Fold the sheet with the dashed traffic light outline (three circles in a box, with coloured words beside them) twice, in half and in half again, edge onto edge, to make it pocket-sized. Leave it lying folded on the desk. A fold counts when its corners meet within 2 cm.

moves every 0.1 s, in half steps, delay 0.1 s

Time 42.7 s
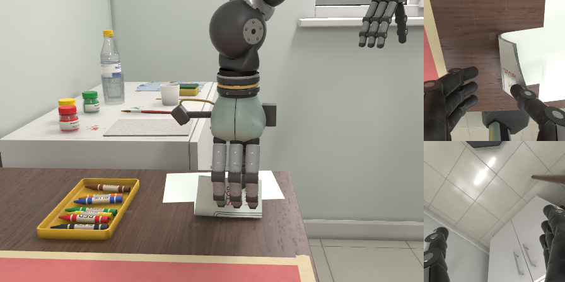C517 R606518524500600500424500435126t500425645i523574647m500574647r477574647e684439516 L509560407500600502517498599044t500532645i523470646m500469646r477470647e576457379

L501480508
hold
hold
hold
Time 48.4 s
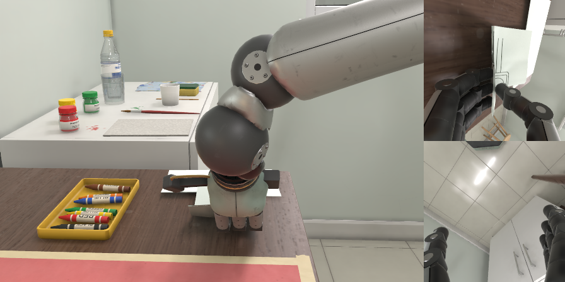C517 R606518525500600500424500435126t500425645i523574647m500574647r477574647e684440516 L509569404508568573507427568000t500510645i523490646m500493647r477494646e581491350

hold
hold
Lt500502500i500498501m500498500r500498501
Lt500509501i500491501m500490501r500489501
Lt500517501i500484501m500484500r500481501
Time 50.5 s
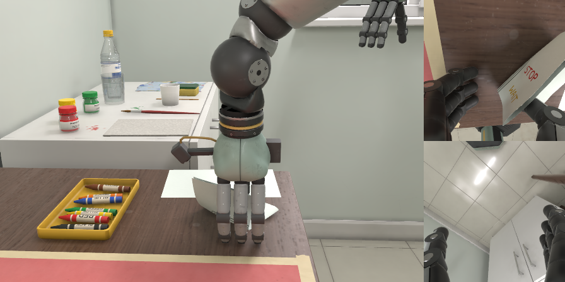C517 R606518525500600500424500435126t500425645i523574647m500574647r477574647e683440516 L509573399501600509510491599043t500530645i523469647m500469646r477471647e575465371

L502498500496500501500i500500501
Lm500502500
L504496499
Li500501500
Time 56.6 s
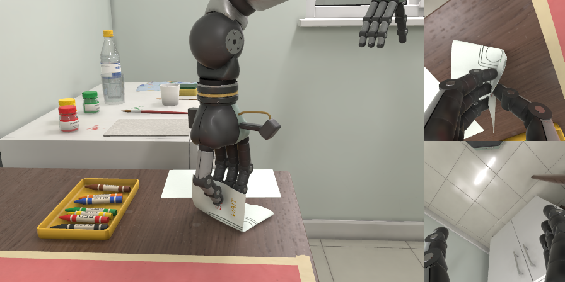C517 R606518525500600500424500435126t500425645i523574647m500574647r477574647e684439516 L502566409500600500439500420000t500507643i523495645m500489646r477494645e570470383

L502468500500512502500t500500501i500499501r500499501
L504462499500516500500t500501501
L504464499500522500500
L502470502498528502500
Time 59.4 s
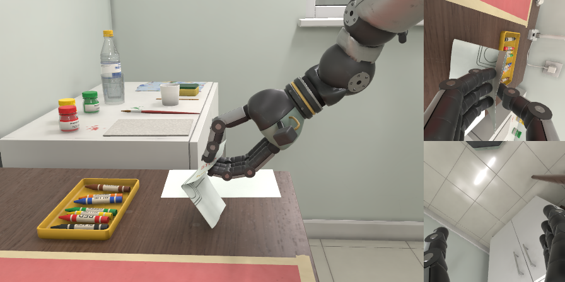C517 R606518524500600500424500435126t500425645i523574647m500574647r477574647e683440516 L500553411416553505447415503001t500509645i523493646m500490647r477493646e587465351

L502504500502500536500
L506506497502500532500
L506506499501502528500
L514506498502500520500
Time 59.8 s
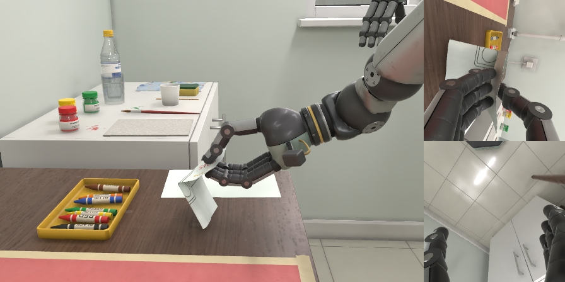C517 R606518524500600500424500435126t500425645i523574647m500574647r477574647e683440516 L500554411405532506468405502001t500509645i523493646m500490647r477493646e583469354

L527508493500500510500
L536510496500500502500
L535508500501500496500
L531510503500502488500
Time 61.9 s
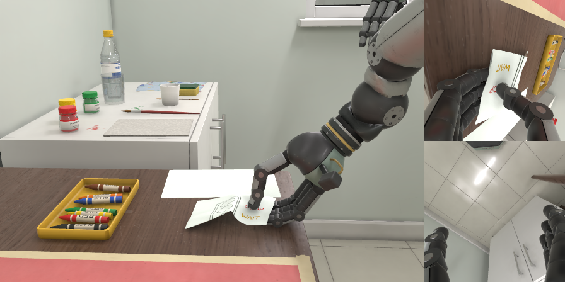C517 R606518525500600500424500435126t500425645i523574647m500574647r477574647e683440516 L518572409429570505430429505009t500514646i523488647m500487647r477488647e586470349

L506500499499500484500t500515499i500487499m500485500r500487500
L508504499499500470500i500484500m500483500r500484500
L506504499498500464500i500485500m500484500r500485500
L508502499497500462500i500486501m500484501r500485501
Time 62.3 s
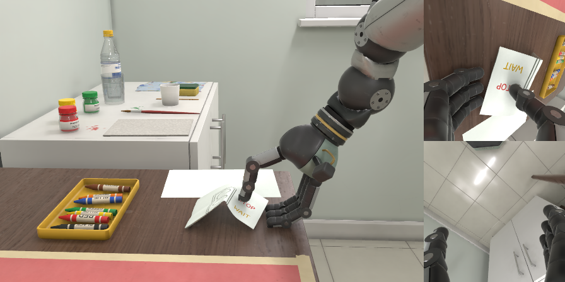C517 R606518525500600500424500435126t500425645i523574647m500574647r477574647e683440516 L518571410443582504418443506039t500531645i523474645m500474645r477474646e586471349

L510502498497500460500i500488501m500487501r500487501
L508502497496500464500i500490501m500489501
L508502497497500472500m500492501
L509502496499500482500i500496501m500495501r500496501
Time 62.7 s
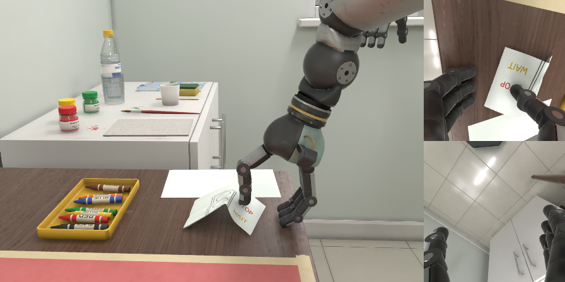C517 R606518525500600500424500435126t500425645i523574647m500574647r477574647e683440516 L519571409466594502406466506050t500531645i523464646m500464646r477464646e583478350

L512502498498500488500i500499501m500498501r500498501
L510500498498500490500i500501501m500500501r500500501
L509500496500500490500i500503500m500502500r500502500e493508507
L509500496501500492500i500505500m500504500r500503500e496490509
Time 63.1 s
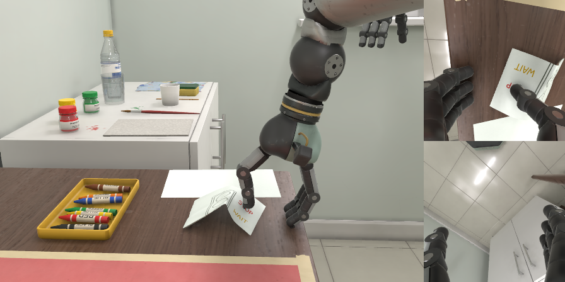C517 R606518524500600500424500435126t500425645i523574647m500574647r477574647e683440516 L521571409475597502404475507050t500531645i523464647m500463647r477464647e581481351

L510498498499500494500i500505500m500505500r500505500e496484511
L508496499499500496500i500504500m500505500r500505500e496486511
Li500503500m500504500
hold
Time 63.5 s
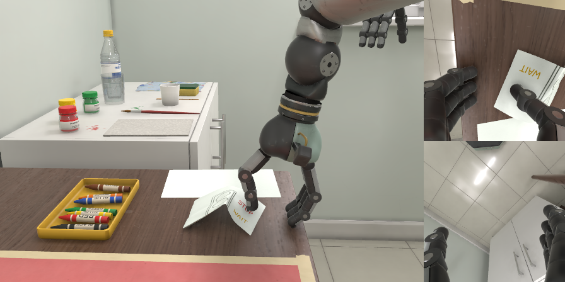C517 R606518525500600500424500435126t500425645i523574647m500574647r477574647e684440516 L522572409478598501403478507045t500531645i523469647m500469647r477469647e581478353

hold
L501488496499500486500t500502500i500499500m500499500r500499500
L499476494497498472500t500506500i500495500m500495500r500495500
L495470497497498472500t500509500i500491500m500492500r500492500
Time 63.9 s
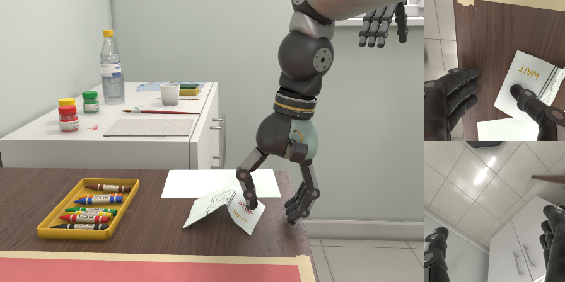C517 R606518524500600500424500435126t500425645i523574647m500574647r477574647e683440516 L522569408488599501401488506047t500533645i523469647m500468647r477468647e579475357

L490466502498500478500t500511500i500489500m500489500r500489500
L480466500499500486500t500512500i500488500m500488500r500488500
L473474497501500494500
L468482494
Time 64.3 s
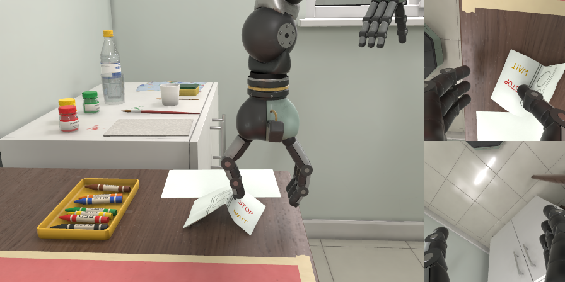C517 R606518525500600500424500435126t500425645i523574647m500574647r477574647e684440516 L518563409500600500400500507071t500545645i523456647m500456647r477456647e576467368

L464488490
L465494486
L467496486500500500500
L480496491
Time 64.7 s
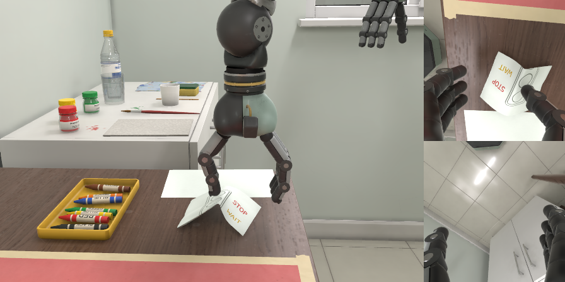C517 R606518525500600500424500435126t500425645i523574647m500574647r477574647e684440516 L509562407501600500400501507075t500547645i523454647m500454647r477454647e574466374

hold
hold
hold
hold
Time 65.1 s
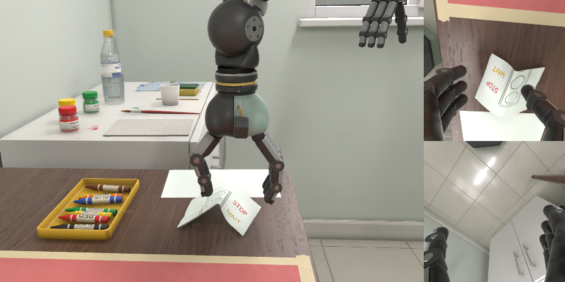C517 R606518524500600500424500435126t500425645i523574647m500574647r477574647e684440516 L508562406500600500400500507075t500547645i523454647m500454647r477454647e573466375

hold
L491502506500510502500
L480506512501522504500
L476510514499524506500
L480514514499520506500
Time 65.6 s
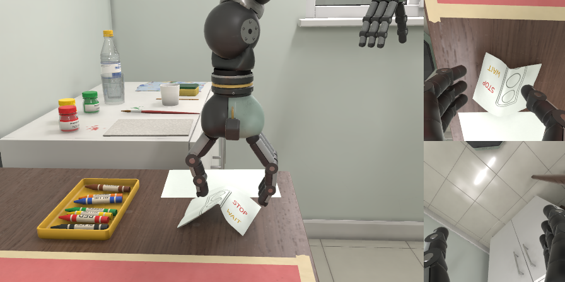C517 R606518525500600500424500435126t500425645i523574647m500574647r477574647e684440516 L505563408499600500402499517075t500547645i523454647m500454647r477454647e572466379

L489520508501512504500
L496524503
L502526500
L504524499
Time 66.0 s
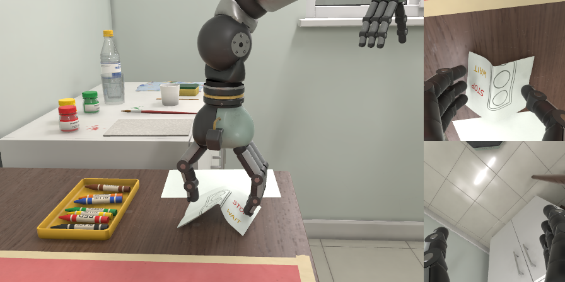C517 R606518524500600500424500435126t500425645i523574647m500574647r477574647e684440516 L502568410497600500403497525075t500547645i523454647m500454647r477454647e571468382

L504512499
hold
hold
hold
L504498501t500498500i500501500m500501500r500501500
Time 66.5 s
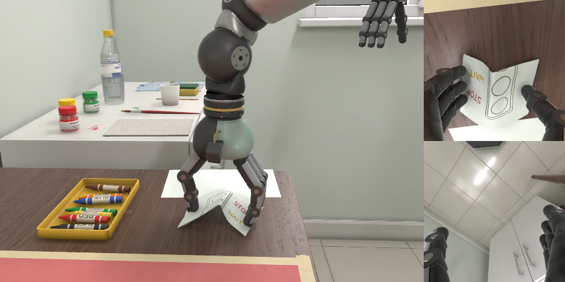C517 R606518525500600500424500435126t500425645i523574647m500574647r477574647e684440516 L502571410497600501403497525075t500547645i523454647m500454647r477454647e570469381

L503498504500502500500t500495500i500504500m500505500r500504500
hold
Lt500495500i500505500m500505500r500505500
Lt500495500i500505500m500505500r500505500
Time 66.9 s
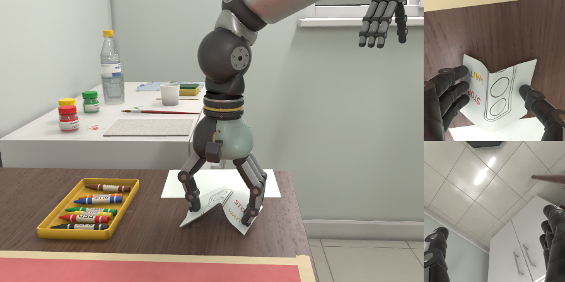C517 R606518525500600500424500435126t500425645i523574647m500574647r477574647e684440516 L502571411497600501403497526067t500543645i523458647m500458647r477458647e570469382

Lt500495500i500505500m500505500r500505500
L504496499t500495500i500505500m500505500r500505500
Lt500495500i500505500m500505500r500505500
Lt500495500i500505500m500505500r500505500
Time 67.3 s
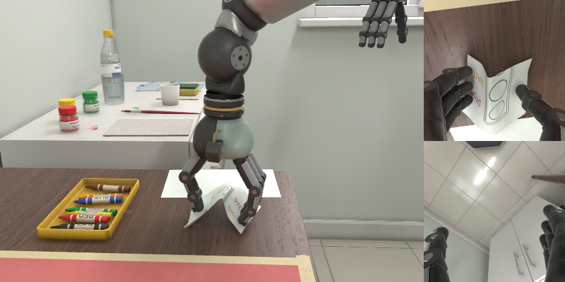C517 R606518525500600500424500435126t500425645i523574647m500574647r477574647e684440516 L502571411497600501403497525056t500538645i523463647m500464647r477463647e570469382

L504496499t500495500i500505500m500505500r500505500
L502494500t500495500i500505500m500505500r500505500
Lt500495500i500506500m500505500r500506500
L504494499t500495500i500506500m500505500r500506500
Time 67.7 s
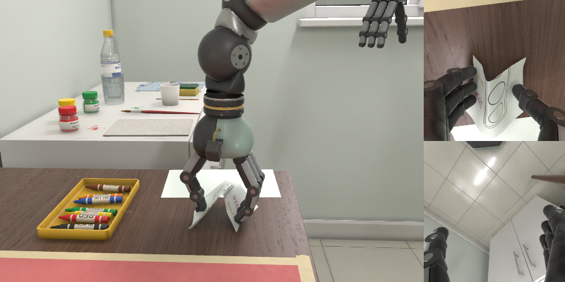C517 R606518525500600500424500435126t500425645i523574647m500574647r477574647e684440516 L502571411497600501403497525046t500533645i523469647m500469647r477469647e570469382

L504494499t500495500i500506500m500505500r500506500
L502494498499500496500t500495500i500506500m500506500r500506500
L502494500499500494500t500495500i500506500m500506500r500506500
L502494500499500496500t500495500i500506500m500506500r500506500
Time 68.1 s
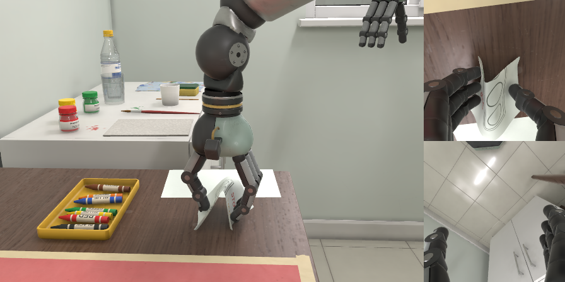C517 R606518524500600500424500435126t500425645i523574647m500574647r477574647e684440516 L502570411499600500403499525034t500528645i523476647m500476647r477476647e570469384

L502492500t500495500i500506500m500506500r500506500
L504492499t500495500i500506500m500506500r500506500
L504492499t500495500i500506500m500506500r500506500
L504492499t500495500i500506500m500506500r500506500
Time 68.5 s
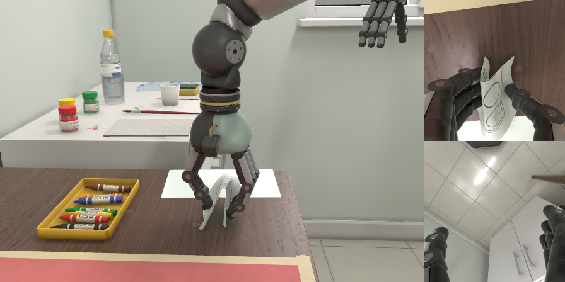C517 R606518524500600500424500435126t500425645i523574647m500574647r477574647e684440516 L502569411500600500403500526022t500523645i523483647m500483647r477482647e570468384

L502490500t500495500i500506500m500506500r500506500
L502490500t500495500i500506500m500506500r500506500
L504488499t500495500
L504486499t500495500
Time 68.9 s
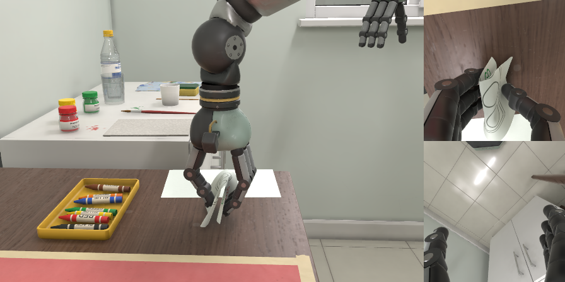C517 R606518525500600500424500435126t500425645i523574647m500574647r477574647e684440516 L502567411500600500403500526010t500518645i523489647m500489647r477489647e570468384

L504486499t500495500
L502484500t500499499i500502499m500501499r500502499
L502480500t500491497i500507498m500506498r500507498
L502480500t500485493i500510496m500510496r500510496
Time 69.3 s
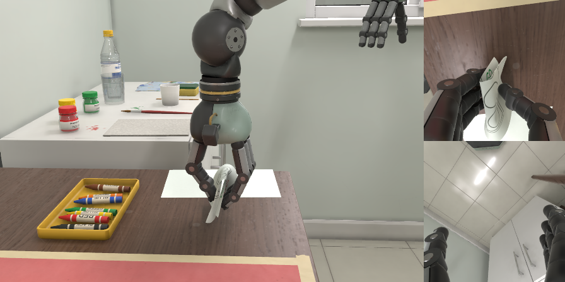C517 R606518525500600500424500435126t500425645i523574647m500574647r477574647e684440516 L502564411500600500403500525004t500513644i523492647m500491646r477491646e571466384

L504482499
L504484499t500492496i500504498m500506498r500504498
L504488499t500495498i500501500m500505499r500501500
Lt500497499i500499501m500504499r500499501
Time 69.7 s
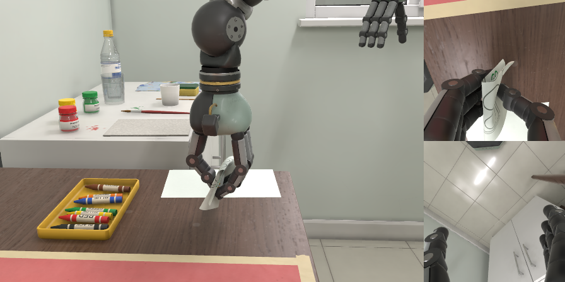C517 R606518525500600500424500435126t500425645i523574647m500574647r477574647e684440516 L502561410500600500403500525000t500510643i523498644m500493646r477497644e571465384

Lt500499499m500503499
Lt500499500i500499501m500502500r500499501
Lt500500501i500499501r500499501
Lt500501501i500499501r500498501
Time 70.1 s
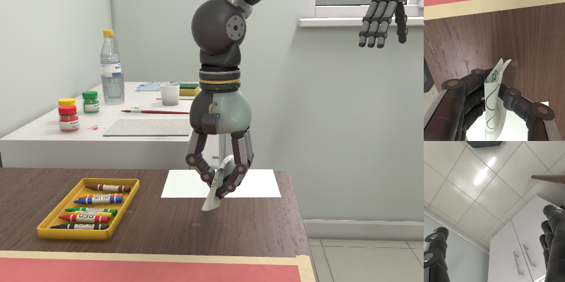C517 R606518525500600500424500435126t500425645i523574647m500574647r477574647e684440516 L502561410500600500403500525000t500511644i523496646m500493646r477495646e571465384

Lr500499500
hold
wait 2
L500498498503500516500
L497498496508500531500
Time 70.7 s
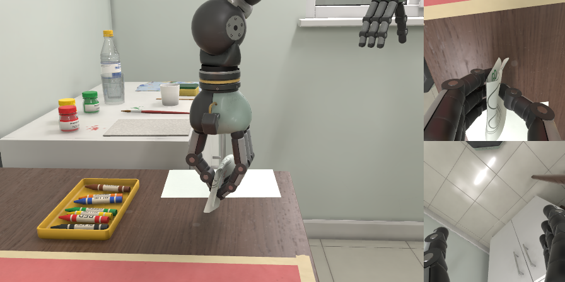C517 R606518525500600500424500435126t500425645i523574647m500574647r477574647e684440516 L502561410498600500403498526000t500512645i523495646m500494646r477494646e572465381

L499498496511500537500
L498498498510500535500e524540410
L498498500508500531500
L498498500507500525500e518558440
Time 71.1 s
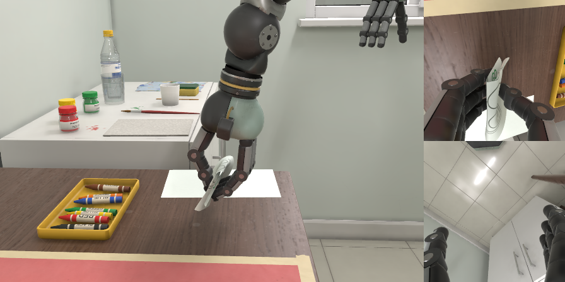C517 R607517524500600500424500435126t500425645i523574647m500574647r477574647e684439516 L500561409473596507407472524000t500512645i523495646m500494646r477494646e578472360

L498498500506500523500e519554448
L500500502506500523500e520528462
L500498502504502524500
L502496500504500524500
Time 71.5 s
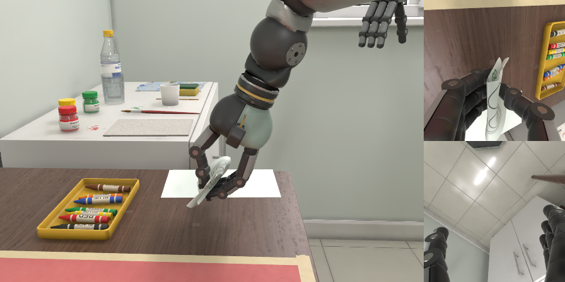C517 R606518524500600500424500435126t500425645i523574647m500574647r477574647e684440516 L499562410456589512414454522000t500512645i523495646m500494646r477494646e583478350

L502498498507500525500
L501502496510500531500
L499502496511500537500
L499500496511500537500
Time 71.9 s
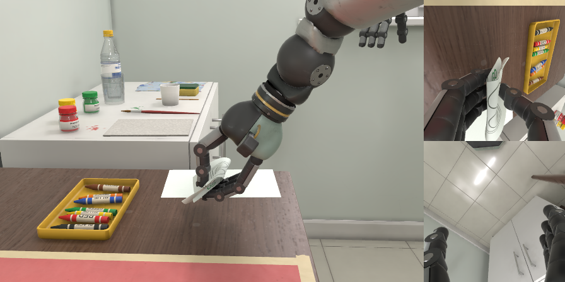C517 R606518525500600500424500435126t500425645i523574647m500574647r477574647e683440516 L498562409438577516426436519000t500512645i523495646m500494646r477494646e588470347

L503506495510500533500
L506510497507500527500
L511518496
L519528494500500500500
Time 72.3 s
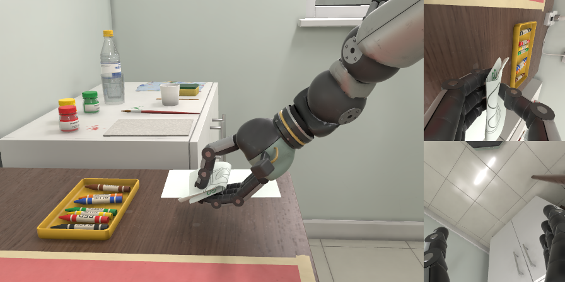C517 R606518524500600500424500435126t500425645i523574647m500574647r477574647e683440516 L498564408423560519442420515000t500512645i523495646m500494646r477494646e589470346

L521528494499500494500
L520522496498500490500
L518518497497500484500
L515514495495500483500
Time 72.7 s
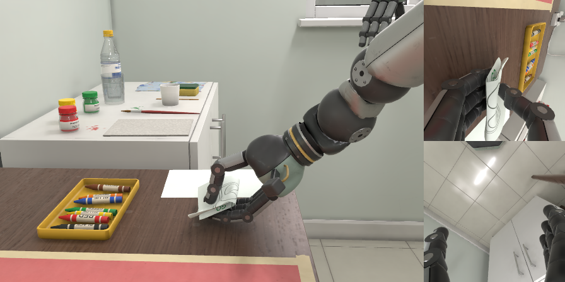C517 R606518525500600500424500435126t500425645i523574647m500574647r477574647e683440516 L502570407426565519437424516000t500512645i523495646m500494646r477494646e588471346

L511506496496500487500
hold
hold
hold
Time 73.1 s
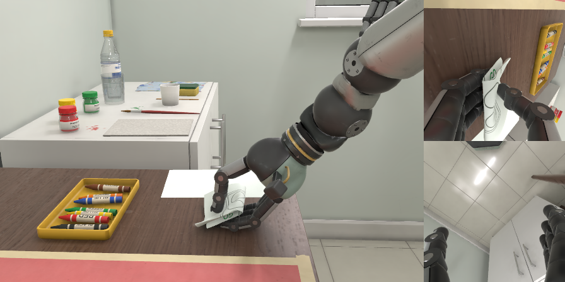C517 R606518525500600500424500435126t500425645i523574647m500574647r477574647e683440516 L503572406432571517431430518000t500512645i523495646m500494646r477494646e588471347

L502498500t500503500i500497500m500498500r500497501
L502500502t500510501i500487501m500488501r500488502
Lt500517501i500481501m500480501r500480501
L504498499500502498500t500517500i500484500m500484500r500484500
L506502499497502484500i500486499m500485499r500485499
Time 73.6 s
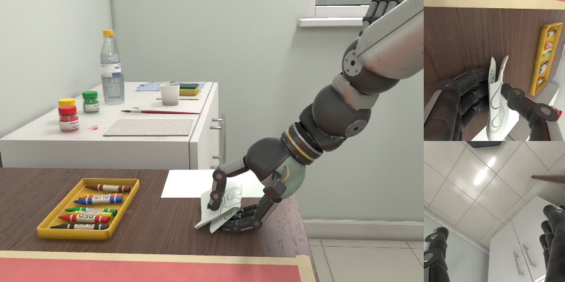C517 R606518525500600500424500435126t500425645i523574647m500574647r477574647e683440516 L503571407431571517432429517020t500522646i523485647m500484647r477484647e588471347

L508506497493500471500i500482499m500482499r500482499
L508504497490500465500i500482500m500482500r500483500
L508504497489500461500i500483501m500483501r500484501
L508504497489500463500i500486501m500486501r500487501
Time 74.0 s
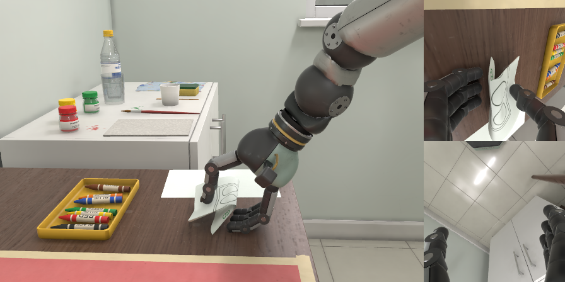C517 R606518525500600500424500435126t500425645i523574647m500574647r477574647e683440516 L503571407447584514419446521042t500531645i523472645m500471645r477471645e585476348

L508504497490500465500r500489501
L509502496493500473500i500492501m500493501r500492501
L513504494494500481500i500496501m500496502r500496501
L513502494496500487500i500499501m500499502r500499501
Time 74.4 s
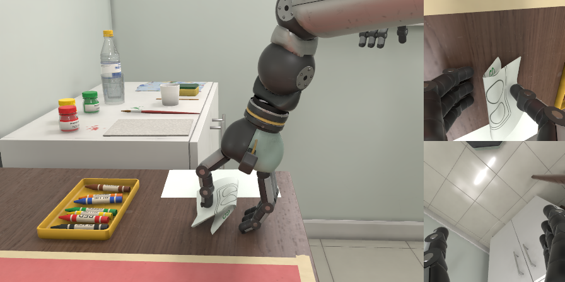C517 R606518525500600500424500435126t500425645i523574647m500574647r477574647e683440516 L504571406468594509409467523051t500531645i523462646m500462646r477462646e580496351

L512502498496500491500i500501501m500502501r500502501e490560522
L510502500497502492500i500503501m500503501r500505501e489526520
L510500500499502492500i500505501m500503501r500507501e487506519
L509498503499500494500t500493499i500502500m500502500r500502500e488492514
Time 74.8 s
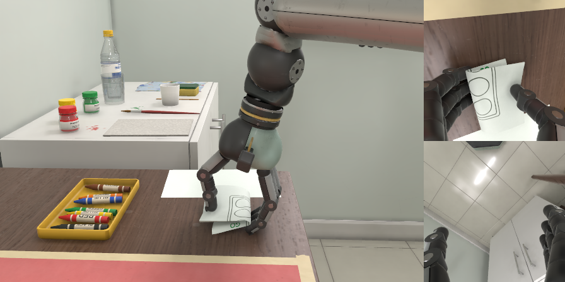C517 R606518525500600500424500435126t500425645i523574647m500574647r477574647e684440516 L506572405476597507406475525048t500531645i523464647m500465647r477465647e579503354

L508496501497500494500t500485497i500506499m500506499r500505499e492490512
Lt500482495i500508498m500509498r500506498e495496507
Lt500489498i500506499m500507499
Lt500496500i500504500r500504500
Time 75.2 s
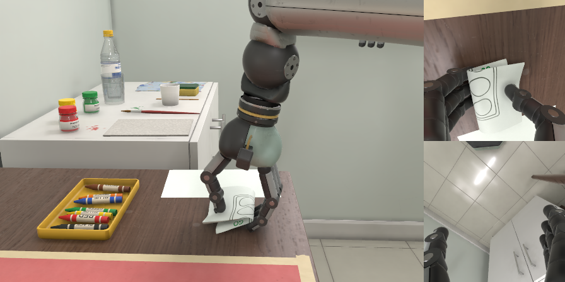C517 R606518525500600500424500435126t500425645i523574647m500574647r477574647e684440516 L507572406479598506406478525028t500518642i523471646m500472646r477471646e578501356

Lt500501501m500502500
Lt500502501
L506498501500500498500t500507502i500498500m500497500r500498500e493498507
L509500503499500494500t500516503i500492501m500491501r500492501e492488510
